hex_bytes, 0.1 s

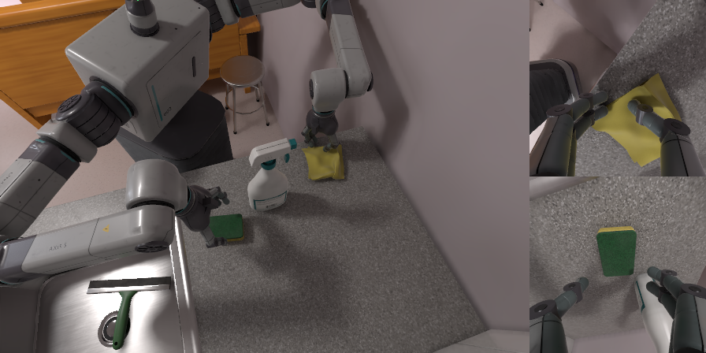R -108 599 199, 32 95 7, -10 -4 99, 81, tips 0 -50 145, 12 49 147, -12 48 147. L 166 672 469, 11 99 0, 78 -9 -62, 27, tips 0 23 145, 12 -22 146, -12 -21 146. Camera 1602, -1 88 47, 100 1 0

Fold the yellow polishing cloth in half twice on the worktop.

8008008008008008005AC8008008008008008008008008008008118028177EE7C89C78008668008007C080080079A800
